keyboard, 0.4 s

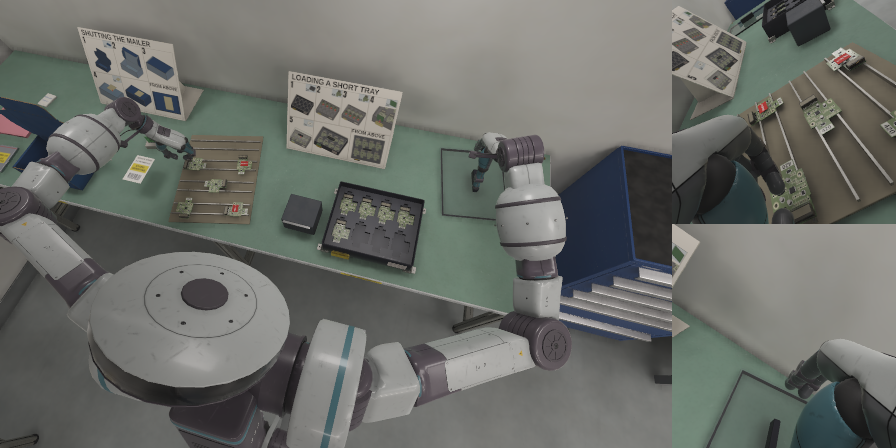R 446 874 592, 0 100 0, 25 0 97, 119, tips 21 -14 152, 30 130 154, 6 130 155. L -621 1047 754, -10 99 1, -99 -10 -4, 6, tips 24 -39 134, 27 -77 135, 8 -54 93. Base. Camera 1112, -1 91 41, 100 1 0

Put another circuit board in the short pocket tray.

L> f2 s1
